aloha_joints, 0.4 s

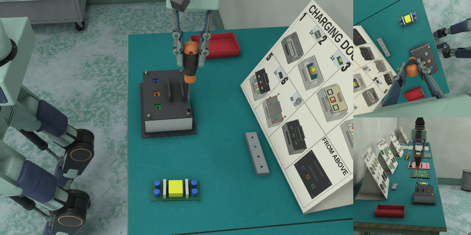R joints 41 27 35 93 -17 65 96, 516 -125 244, 0 -1 -100, -99 13 0, 31. Torso joints 355. Base. Camera 435 -707 687, 6 67 -74, 100 -8 0
[0.712, 0.463, 0.617, 1.630, -0.294, 1.139, 1.679, 0.22, 0.355, 0.000, 0.000, 0.000]

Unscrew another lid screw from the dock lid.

[0.595, 0.421, 0.460, 1.646, -0.218, 1.118, 2.535, 0.00, 0.354, 0.000, 0.000, 0.000]
